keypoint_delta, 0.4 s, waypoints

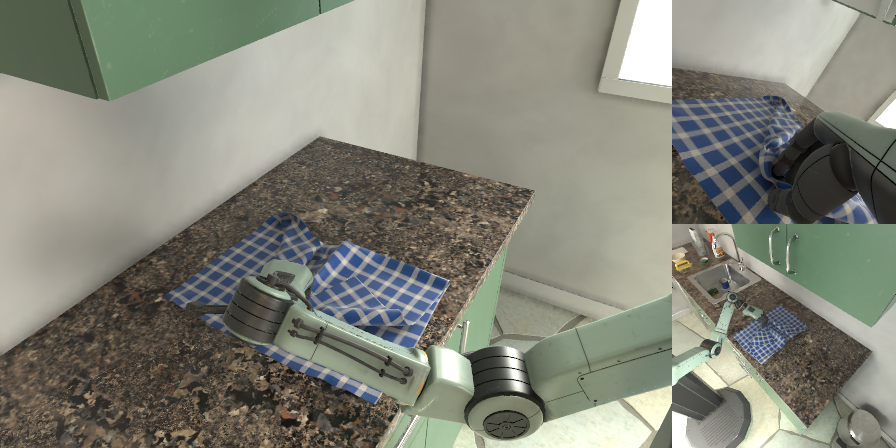R -121 656 677, -7 96 28, 22 -26 94, 18, tips 19 37 149, 27 74 150, 5 75 150, -16 75 145. Camera 681, -2 57 82, 100 3 0

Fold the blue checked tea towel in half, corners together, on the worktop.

R505467505493503488492499507t500496500i500505500m500505500r500505500
